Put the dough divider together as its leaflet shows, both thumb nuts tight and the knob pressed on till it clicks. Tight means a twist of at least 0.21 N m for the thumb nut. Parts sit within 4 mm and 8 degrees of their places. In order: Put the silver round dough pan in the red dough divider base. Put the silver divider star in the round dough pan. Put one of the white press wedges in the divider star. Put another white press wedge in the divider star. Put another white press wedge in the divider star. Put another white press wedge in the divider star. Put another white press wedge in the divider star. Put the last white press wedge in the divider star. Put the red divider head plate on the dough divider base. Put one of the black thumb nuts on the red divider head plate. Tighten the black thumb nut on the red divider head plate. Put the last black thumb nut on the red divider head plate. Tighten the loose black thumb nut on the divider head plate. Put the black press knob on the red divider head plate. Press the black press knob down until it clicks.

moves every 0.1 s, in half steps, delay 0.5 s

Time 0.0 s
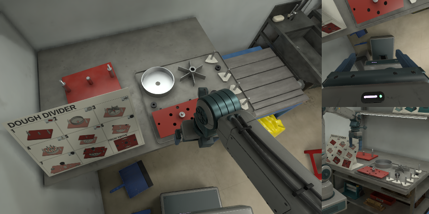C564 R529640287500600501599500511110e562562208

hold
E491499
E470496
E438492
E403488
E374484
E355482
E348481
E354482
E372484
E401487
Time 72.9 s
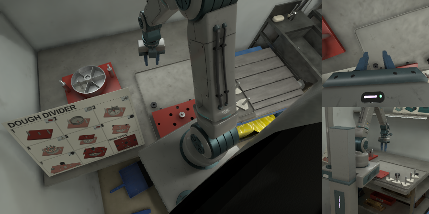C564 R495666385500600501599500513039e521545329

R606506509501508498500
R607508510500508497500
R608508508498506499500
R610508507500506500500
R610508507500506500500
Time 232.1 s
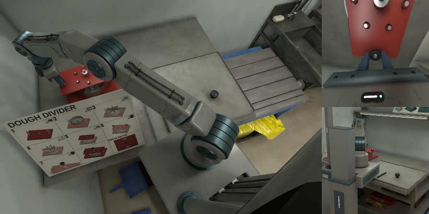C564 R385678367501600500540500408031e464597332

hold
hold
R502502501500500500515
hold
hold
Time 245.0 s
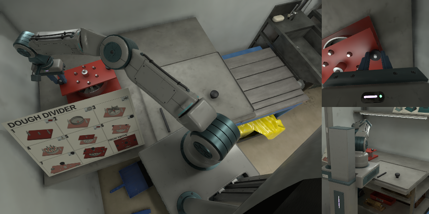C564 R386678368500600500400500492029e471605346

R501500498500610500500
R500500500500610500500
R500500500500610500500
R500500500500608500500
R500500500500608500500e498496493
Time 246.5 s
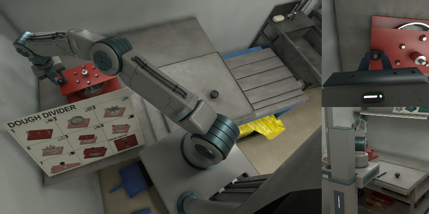C564 R386679366500600500593500537029e467599337

R501500498500608500500
R500502500500610500500
R500502500500610500500
R500502500500610500500
R500502500500602500500
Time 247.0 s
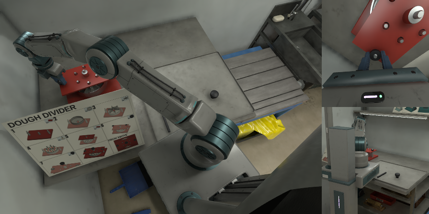C564 R385679367500600500584500446029e465597334

R500502500500566500500
hold
hold
hold
R500502500500500500517
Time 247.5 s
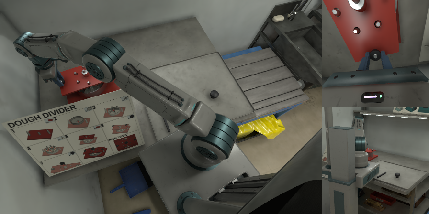C564 R386679367500600500504500400029e463597330

R502500501
hold
hold
hold
hold
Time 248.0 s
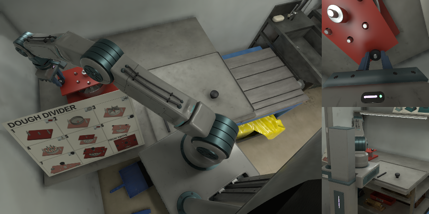C564 R386679367500600500483500401031e463597330

R500500500500476500500
R500500500500434500500
R500500500500402500500e509504519
R500500500500390500500
R502500501500388500500
R501500498500388500500
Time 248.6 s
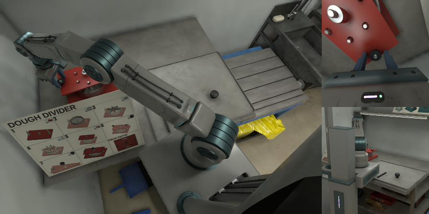C564 R386679367500600500489500401046e463596330

R501500498500388500500
R501500498500388500500
R500500500500390500500
R500500500500390500500
R500500500500388500500
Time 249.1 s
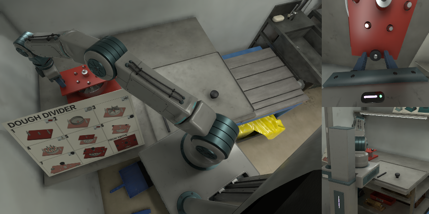C564 R385679367500600500565500424046e465597333

R502498501500388500500e509510519
R502498501500388500500
R500498500500388500500
R500500500500388500500
R500500500500388500500
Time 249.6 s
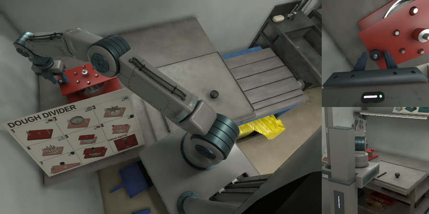C564 R386679366500600501599500512046e466598337

R500500500500390500500
R500500500500390500500
R500500500500388500500
R500500500500388500500e506510512
R501500498500388500500
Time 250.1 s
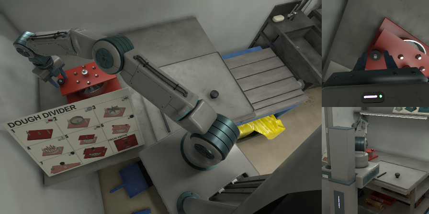C564 R386679366499600500545500589046e468600340

R501500498502388501500
R500500500502388501500
R500498500500388500500
R500500500500412500500
R500500500500454500500
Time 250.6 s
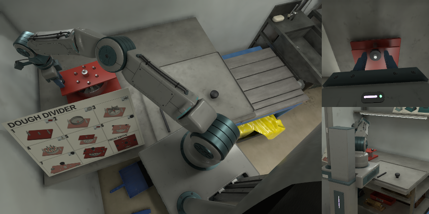C564 R387679367500600499443500582046e469603343

R500500500
hold
R500500500500500500497
hold
R502500501500500500460
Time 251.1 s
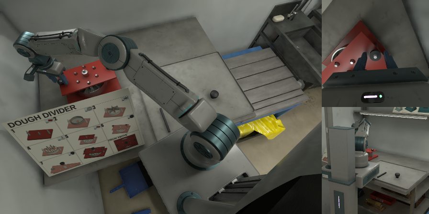C564 R387679367499600500401500517046e470604345

R502500501500502500460
R500500500500502500490
R500500500500500500490
R500500500500500500490
hold
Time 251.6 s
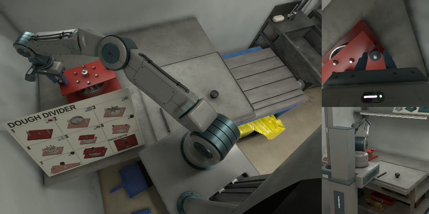C564 R387679367500600500401500516031e470604345

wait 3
R500500500500540500500e500504503
R500500500500580500500
R502500501500600500500
R502502501500602500500
R503502502500602500500
R503502502500602500500
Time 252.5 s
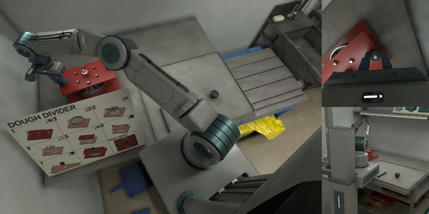C564 R387679367500600500402500518029e470604345

R502500501500602500500
R503502500500602500500
R503502500500602500500
R503502500500602500500
R503502500500602500500e495496494
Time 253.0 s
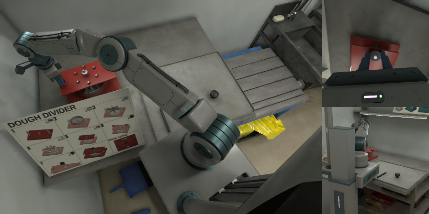C564 R387679367499600500443500582029e469603343

R503502500501602498500
R503502500498602499500
R503502500498602499500
R503502500498602499500
R501502498500602500500
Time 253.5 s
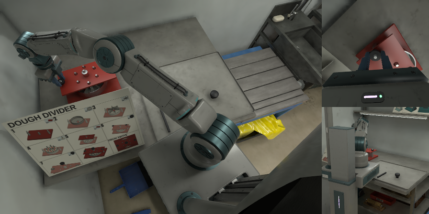C564 R386679367499600500528500596029e468600341

R501502498500602500500
R501500498500602500500e495496494
R500500497500602500500
R500500497500602500500
R498500499500602500500
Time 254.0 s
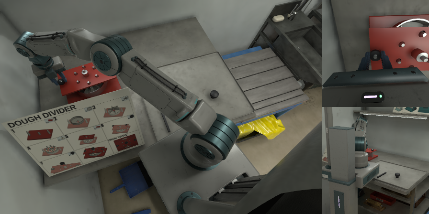C564 R386679367500600501596500529029e466599337

R498502499500596500500
R498502499500562500500
R498500499500526500500
hold
hold
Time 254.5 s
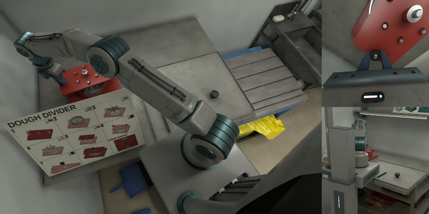C564 R386679367500600501582500443029e465597334

R500500500500504500500
R500500500499510502500
R500500500499514502500
R498500499500514500500
R498500499500514500500
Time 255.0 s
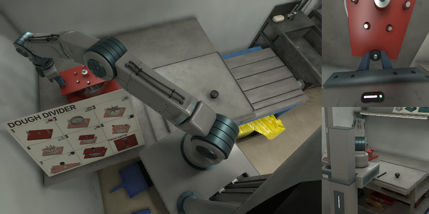C564 R386679367501600501556500417029e464597333

R498500499500514500500
R498500499500514500500
R498500499500512500500
R498500499500508500500
hold
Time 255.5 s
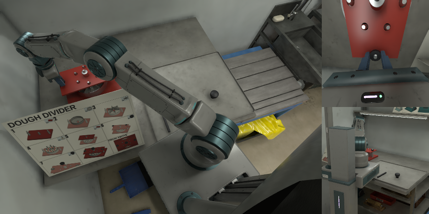C564 R386679367501600500548500412029e464597333

hold
R500500500500506500500
R501500498499512502500
R501500498499514502500
R501500498500514500500
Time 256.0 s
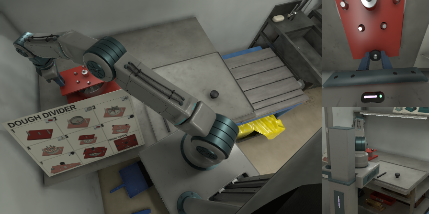C564 R386679367501600501539500408029e464597332

R500500497498514499500
R500500497498516499500
R498500499500516500500
R498500499500514500500
R498500499500510500500
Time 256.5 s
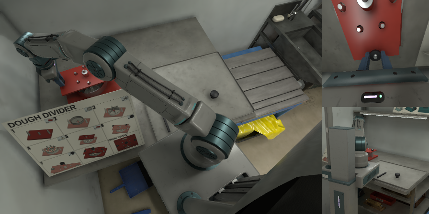C564 R386679367500600500532500405029e464596332

hold
hold
R500500500500508500500
R500500500500512500500
R500500500500514500500
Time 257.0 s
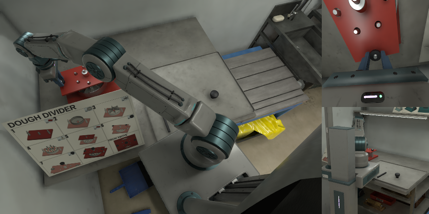C564 R386679367501600500522500403029e464597332

R501500498500514500500
hold
R501500498500506500500
hold
hold
